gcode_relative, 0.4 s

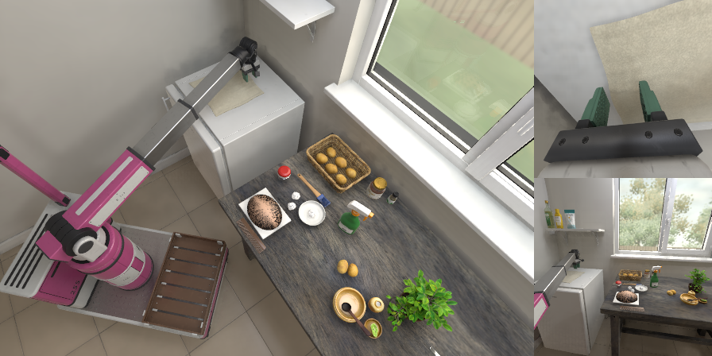R 451 989 75, 0 -1 -100, -70 -71 1, 48. Camera 771 -252 1200, -9 49 -87, 98 18 0

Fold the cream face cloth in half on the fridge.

G91 G1 X-26.7 Y35.9 Z-30.0 A0.4 B-0.2 C-0.3 S44.0
